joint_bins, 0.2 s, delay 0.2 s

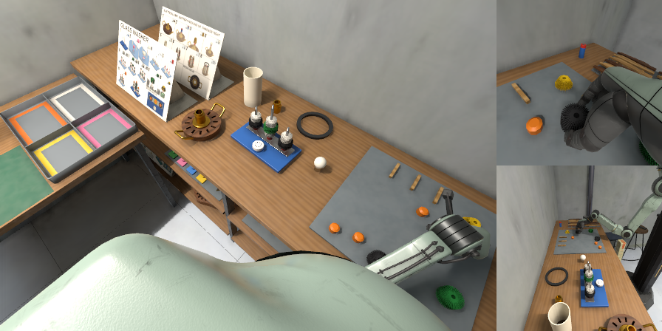R joints 23 15 105 -9 -77 49, 657 -240 68, 38 18 -91, 43 -90 0, 31, tips 20 21 149, 20 91 150, 8 51 86, -13 48 76. Torso joints 658. Base. Camera 83 47 767, 42 38 -82, 67 -74 0

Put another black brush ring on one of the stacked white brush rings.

106 127 137 114 116 143 35 128 128 128 128 128 128 128 128 126 128 129 126 128 128 128 128
